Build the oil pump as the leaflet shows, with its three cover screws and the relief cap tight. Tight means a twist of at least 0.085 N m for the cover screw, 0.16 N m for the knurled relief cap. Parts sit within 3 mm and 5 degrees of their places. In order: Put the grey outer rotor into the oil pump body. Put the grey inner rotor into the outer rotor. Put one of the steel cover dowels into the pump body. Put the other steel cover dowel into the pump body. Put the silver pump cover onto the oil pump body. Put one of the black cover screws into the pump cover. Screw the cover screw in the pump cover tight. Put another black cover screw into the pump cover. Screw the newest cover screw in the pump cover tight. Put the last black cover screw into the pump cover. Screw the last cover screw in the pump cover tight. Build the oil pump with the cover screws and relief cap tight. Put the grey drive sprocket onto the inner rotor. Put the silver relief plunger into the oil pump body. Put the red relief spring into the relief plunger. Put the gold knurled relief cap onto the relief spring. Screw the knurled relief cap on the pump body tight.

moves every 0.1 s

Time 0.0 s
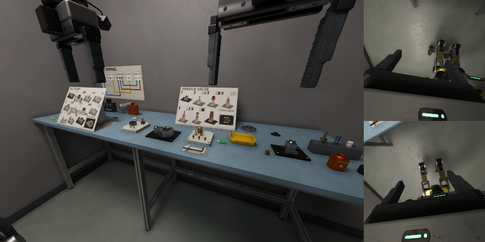C518 R528499299500600500587500452110e565478247 L445499325500600500587500452110e412478271

hold
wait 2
Re503497500 Le498498500
R500501500e505494500 L500501500e496496499
Re507492500 Le495494499
Re507492500 Le495494499
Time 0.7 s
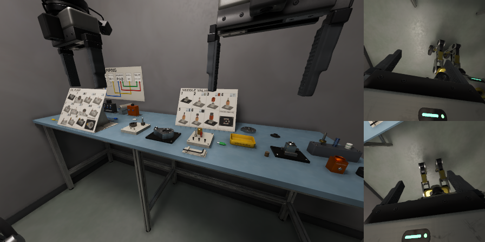C518 R528503299500600500587500452110e567479247 L445502325500600500587500452110e410480271

Re508490500 Le494493500
Re508489500 Le493492500
Re509488500 Le493491500
Re509487500 Le493490500
Re509486500 Le492489500
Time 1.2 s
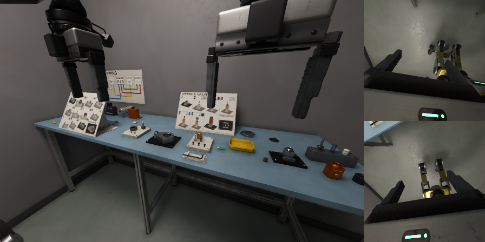C518 R528510299500600500588500452110e571481247 L445510325500600500587500452110e407483270

Re509485501 Le492489500
Re509484501 Le492488500
Re509484501 Le492487500
Re509484502 Le492487501
Re508484502 Le492487501
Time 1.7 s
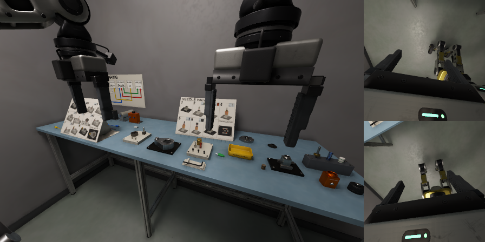C518 R528520299500600500588500452110e576482248 L445519325500600500588500452110e403486270

Re507484502 Le492488502
Re507484502 Le493488502
Re507485502 Le493487502
Re506484503 Le494487502
Re506484503 Le494487502
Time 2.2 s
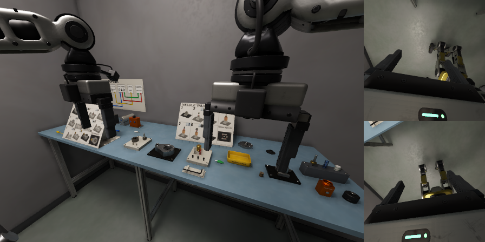C518 R528532299500600500587500452110e579486249 L445532325500600500588500452110e399491271

Re505484503 Le494487502
Re505485503 Le495487502
Re504485503 Le495487502
Re504485504 Le495487502
Re504485504 Le495486502
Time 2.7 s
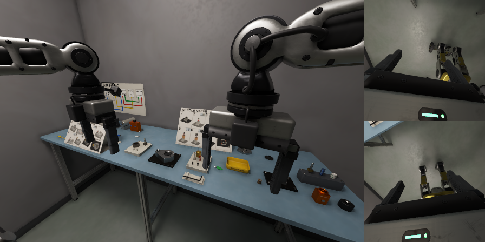C518 R528544299500600500588500452110e581489251 L445543325500600500587500452110e396495272

Re504485504 Le496485502
Re503485504 Le496485503
Re502484504 Le497485503
Re502487504 Le497487502
Re502490503 Le498489502
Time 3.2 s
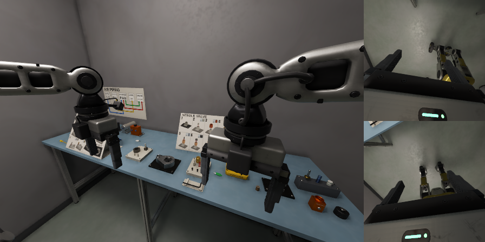C518 R528554299500600500588500452110e583492253 L445554325500600500587500452110e394498274

R500499500e501492502 L500499500e499491502
Re501493502 Le499492501
Re501494502 Le499494501
hold
Re500497501 L500499500e500497501
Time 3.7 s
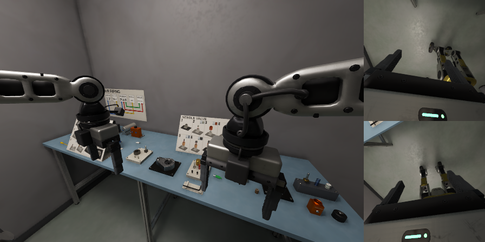C518 R528558299500600500587500452110e583493254 L445558325500600500588500452110e393499274

hold
hold
hold
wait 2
R499499500500500501500
R495500499500502503500
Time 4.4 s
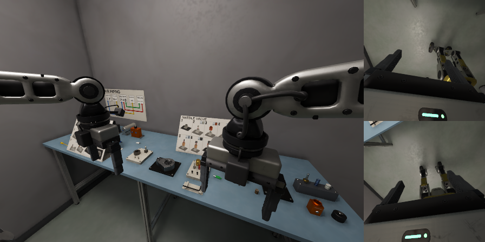C518 R528559299500600500588501452110e584493254 L445558325500600500587500452110e393499275

R490500498499504507500
R485500497498506511500
R479498496497509515500e509506500
R474496495496512519500e511507499
R469492495495514523500e514510498
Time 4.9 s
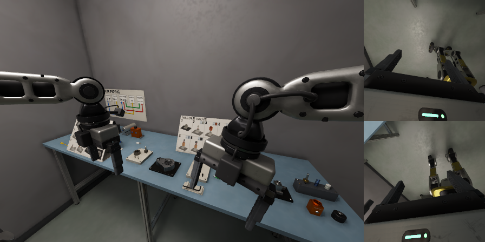C518 R518558297477597498578517440110e587496254 L445558325500600500587500452110e393499275

R467487495492517526500
R466480497490520529500
R466472500487523532500
R469464503484525534500e521520495
R476457508480527536500e521520493
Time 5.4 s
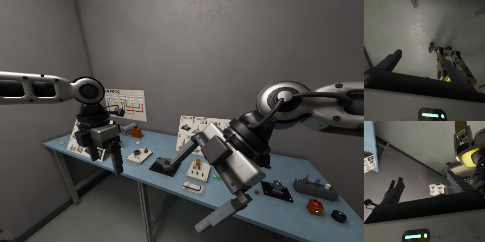C518 R501546296429570498534532411110e597505253 L445558325500600500587500452110e393499275

R484452514476529538500
R495448521472530540500
R508447527468531541500
R523450534465531542500
R538457539462531543500
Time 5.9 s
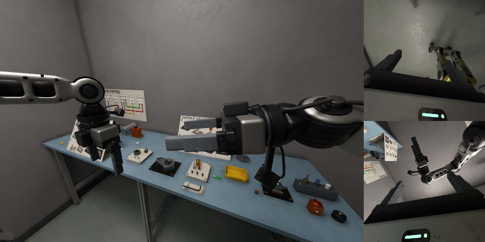C518 R501519308404512526472478406110e609519248 L445558325500600500587500452110e393499275

R552468542460530544500
R564482543458530545500
R573498540457529546500
R579515535457529546500
R581532527457529545500
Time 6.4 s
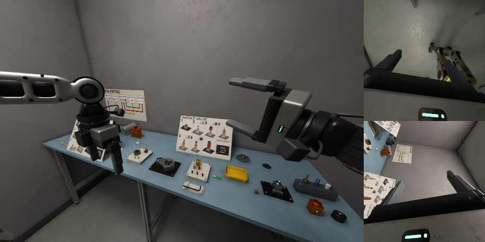C518 R535513330438486577489404473110e619534236 L445558325500600500587500452110e393499275

R580547516457529544500
R579558504459530543500e510524471
R579564491460532542500e509522468
R575567477461533540500e507516467
R566567464463533537500e506510466
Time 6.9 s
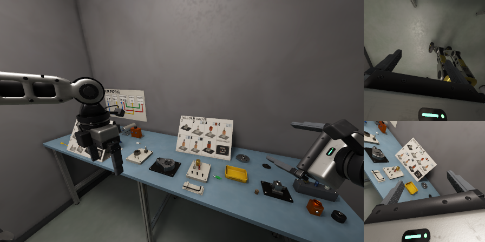C518 R577544329488528595566430528110e624546220 L445558325500600500587500452110e393499275

R554566453465532534500e504507467
R544561445466532530500e503505469
R533555439467531526500e502503471
R524547435469529523500e500502473
R517539434471527519500e499501475
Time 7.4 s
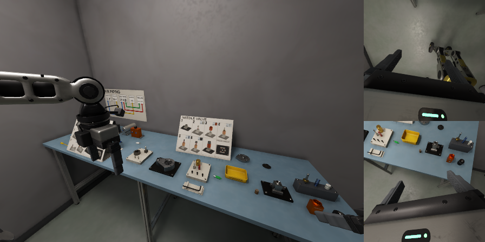C518 R599575300507578562599489503110e626548202 L445558325500600500587500452110e393499275

R512531436473524515500e499499477
R508523440475522512500e499497479
R504516444477519510500e498497483
R501511450480516508500e498496484
R500507457483514506500e498497486
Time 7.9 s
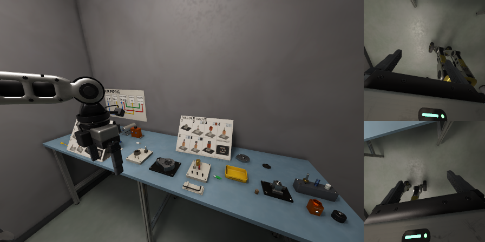C518 R603587268503598520594504465110e625546191 L445558325500600500587500452110e393499275

R500504465486511504500e498498490
R499502473488508503500e499499494
R499501481491506502500e499500498
R500500489495503501500
hold
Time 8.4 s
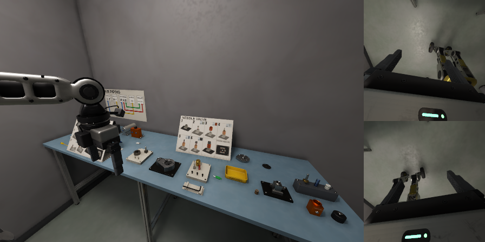C518 R603588255500600501587501451110e624546187 L445559325500600500587500452110e393499275

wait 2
R500500500
hold
L500501500
L499504500499499499500e497507502
L498509501499498499500e494515505
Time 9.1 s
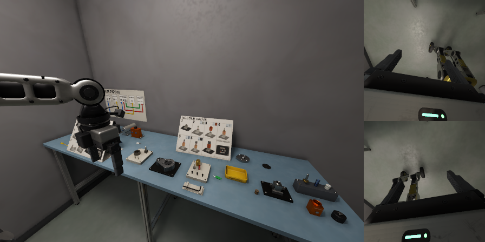C518 R603588254500600500588500452110e624546187 L445559325501600499588499452110e393500275

L498514501498497498500e491522508
L500519501498496498500e489529511
L503523501497496498500e490535516
L508527502497497498500e492540520
L513529502497498498500e496544524
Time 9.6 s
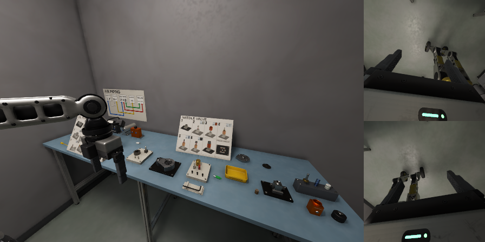C518 R603588255500600500588500452110e624546187 L446570326505600495590494458110e388516282

L518528502498499499500e502543527
L524526502499500500500e508542531
L528524502500501501500e513539532
L530521502501503502500e517535532
L530517501502503502500e521529531
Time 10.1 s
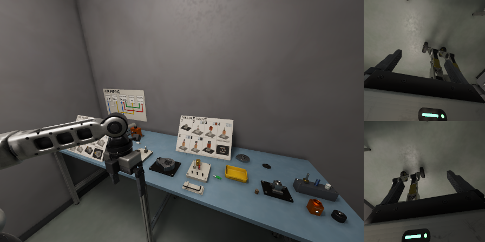C518 R603588254500600500588500452110e624546187 L457582327505600493590493458110e392538298

L529512501503503502500e521520527
L526508502504504502500
L521505501504503502500
L515503500503502501500
L509501500
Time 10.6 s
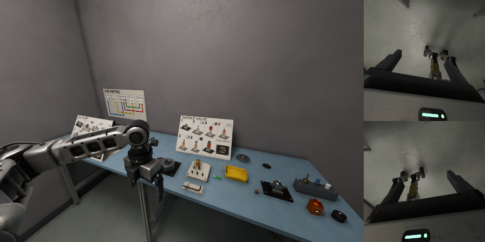C518 R603588254500600500588500452110e624546187 L470587327500600499588499452110e402546309

L504500500501501500500
hold
hold
hold
B500500504
B500500512
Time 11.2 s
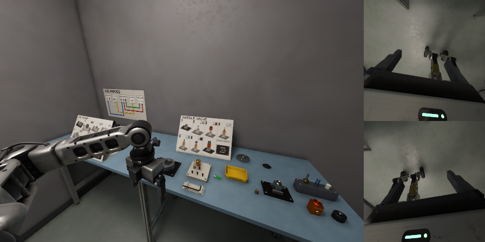C518 R603588255500600500588500452110e624546187 L472587327500600500587500451110e403547310

B500500521
L499501500 B500500530
R500500501 B500500538
L499500500 B500500546
B500500553
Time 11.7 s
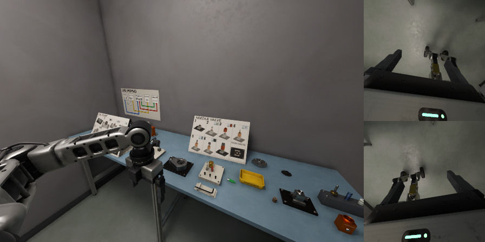C518 R603588255500600500588500452110e624546187 L472587327500600500587500451110e403547310

B500500560
R499500501 B500500566
L499500500 B500500571
B500500575
B500500578
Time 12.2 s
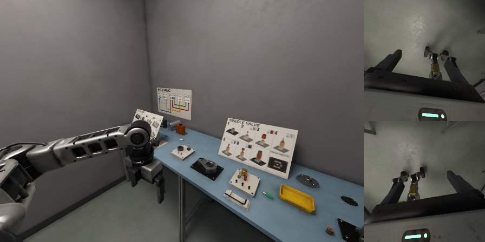C518 R603588255500600500588500452110e624546187 L471587327500600500587500451110e403546310

B500500581
B500500583
L500500500500499500500 B500500584
B500500583
B500500582
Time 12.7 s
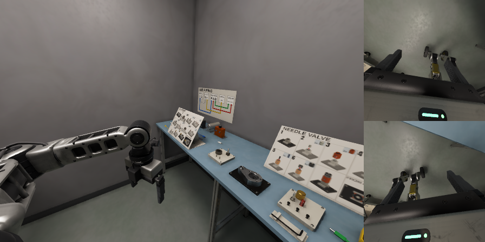C518 R603588255500600500588500452110e624546187 L471587327500600500588500452110e403546310

B500500580
B500500577
B500500572
B500500567
B500500562
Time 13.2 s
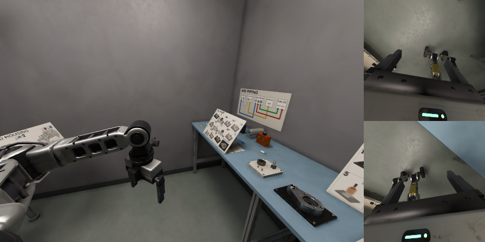C518 R603588255500600500588500452110e625546191 L471587327500600500588500452110e401546307

B500500556
B500500549
R500500499 L501500500 B500500542
B500500534
B500500525
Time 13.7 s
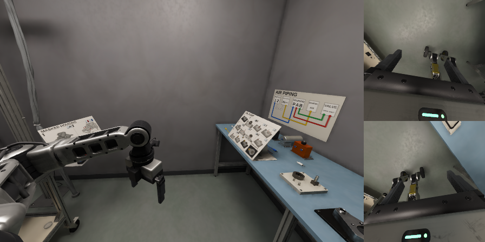C518 R603588255500600500588500452110e624546187 L472587327500600500588500452110e403547310

B500500516
R501500499 L501500500500501500500 B500500507
B503500502
B510500500
B519500500
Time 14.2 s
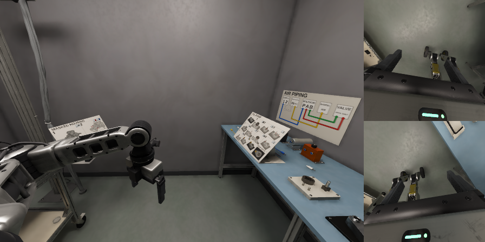C518 R603587255500600501588500452110e624546187 L472587328500600500587500451110e403547311

B528500500
B536500500
B543500500
B550500500
B556500500
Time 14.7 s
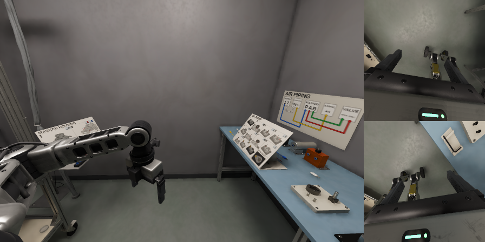C518 R603587255500600500588500452110e626546190 L472587328500600500587500451110e405547313

B561500500
B565500500
B568500500
B570500500
B571500500
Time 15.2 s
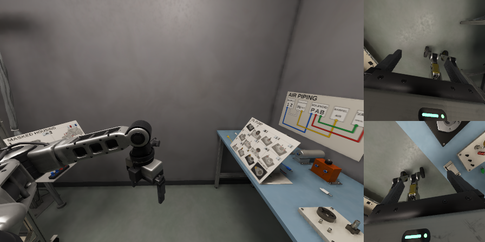C518 R603588255500600500588500452110e624546187 L472587327500600500587500451110e403547310

B571500500
B570500500
B568500500
B565500500
B561500500
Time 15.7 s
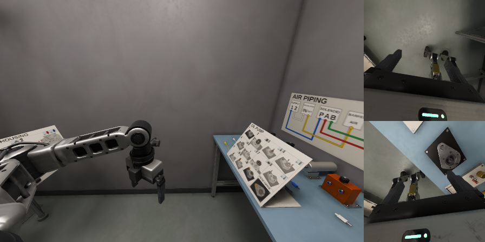C518 R603588255500600500588500452110e624546187 L472587327500600500587500451110e403547310

B556500500
B549500500
B543500500
B535500500
B528500500
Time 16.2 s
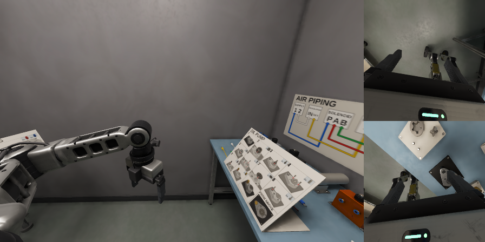C518 R603588254500600500588500452110e624546187 L472588327500600500587500451110e403547310

B519500500
B511500500
B503500498
B500500493
B499500486
